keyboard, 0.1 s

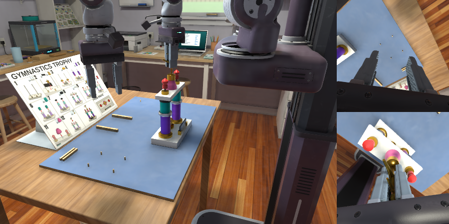R 10 185 843, 0 100 0, -51 0 86, 13. L -157 195 582, 0 100 0, -90 0 -43, 53. Base. Camera 471, 0 40 92, 100 0 0

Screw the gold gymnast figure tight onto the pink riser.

R> a1 s1 z40
